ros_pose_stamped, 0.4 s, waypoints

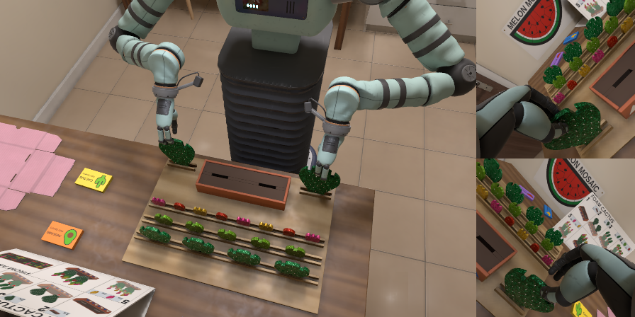R 381 -201 166, 0 0 -100, 100 1 0, 20, tips 13 23 104, 18 56 105, 4 56 106. L 378 206 136, 0 0 -100, -100 0 0, 5, tips 13 -31 104, 18 -48 105, 4 -49 105. Base. Camera 899 179 934, -53 -20 -83, -27 96 -6
right_pose: {position: {x: 0.3810, y: -0.2011, z: 0.1655}, orientation: {x: -0.703, y: -0.711, z: 0.000, w: 0.001}}
right_gripper: {position: 0.0204}
right_thumb: {thumb_x: 0.0128, thumb_y: 0.0228, thumb_z: 0.1042}
right_index: {index_x: 0.0176, index_y: 0.0558, index_z: 0.1051}
right_middle: {middle_x: 0.0036, middle_y: 0.0559, middle_z: 0.1057}
left_pose: {position: {x: 0.3778, y: 0.2064, z: 0.1361}, orientation: {x: -0.707, y: 0.707, z: 0.001, w: 0.000}}
left_gripper: {position: 0.0053}
left_thumb: {thumb_x: 0.0129, thumb_y: -0.0307, thumb_z: 0.1041}
left_index: {index_x: 0.0178, index_y: -0.0478, index_z: 0.1051}
left_middle: {middle_x: 0.0036, middle_y: -0.0494, middle_z: 0.1050}
base: {forward: 0.0000, left: 0.0000, turn_left: 0.000}

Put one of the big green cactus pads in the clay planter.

right_pose: {position: {x: 0.3807, y: -0.2011, z: 0.1657}, orientation: {x: -0.703, y: -0.711, z: 0.000, w: 0.001}}
right_gripper: {position: 0.0202}
right_thumb: {thumb_x: 0.0129, thumb_y: 0.0227, thumb_z: 0.1047}
left_pose: {position: {x: 0.3896, y: 0.1761, z: 0.1815}, orientation: {x: -0.707, y: 0.706, z: 0.019, w: -0.020}}
left_gripper: {position: 0.0011}
left_thumb: {thumb_x: 0.0130, thumb_y: -0.0327, thumb_z: 0.1034}
left_index: {index_x: 0.0178, index_y: -0.0448, index_z: 0.1041}
left_middle: {middle_x: 0.0036, middle_y: -0.0491, middle_z: 0.1049}
base: {forward: 0.0002, left: 0.0000, turn_left: 0.000}
